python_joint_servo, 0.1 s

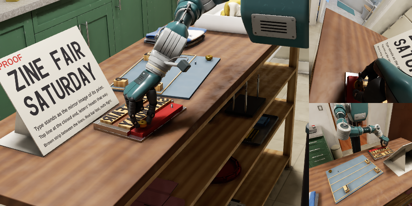R joints 69 16 -104 113 32 -57 57, 366 168 40, 0 0 -100, 54 84 0, 10, tips 15 29 124, 17 63 126, 7 45 63, -10 42 56, -22 41 51. Torso joints 779. Base. Camera -291 1236 664, 45 -79 -41, -88 -48 -5
arm.servo_j([1.201, 0.277, -1.816, 1.979, 0.564, -0.992, 0.989])
arm.gripper.move(0.010)
arm.move_thumb(0.015, 0.029, 0.124)
arm.move_index(0.017, 0.063, 0.126)
arm.move_middle(0.007, 0.045, 0.063)
arm.move_ring(-0.010, 0.042, 0.056)
arm.move_little(-0.022, 0.041, 0.051)
torso.move(0.779)
base.move(0.000, 0.000, 0.000)

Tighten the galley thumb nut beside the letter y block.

arm.servo_j([1.162, 0.264, -1.792, 1.991, 0.504, -1.087, 1.086])
arm.gripper.move(0.000)
arm.move_thumb(0.019, 0.050, 0.117)
arm.move_index(0.018, 0.042, 0.118)
arm.move_ring(-0.011, 0.042, 0.056)
arm.move_little(-0.021, 0.041, 0.051)
